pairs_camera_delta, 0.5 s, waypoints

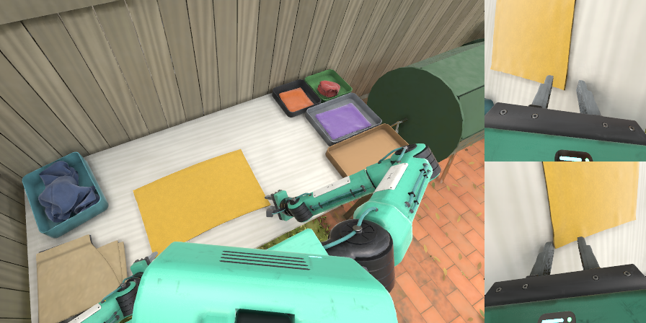R 118 175 1103, -43 3 90, -34 -93 -13, 40. L -321 372 970, 7 -17 98, 34 93 13, 40. Base. Camera 1067, 2 -53 -85

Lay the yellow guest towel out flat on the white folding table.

R: position x=-32 y=-37 z=-9 rotation rx=-12.2 ry=+8.3 rz=-4.4 grip=+22 | L: position x=-3 y=-54 z=+3 rotation rx=-16.8 ry=-1.1 rz=-2.3 grip=+23 | base forward=+0 left=+0 turn_left=+0.0
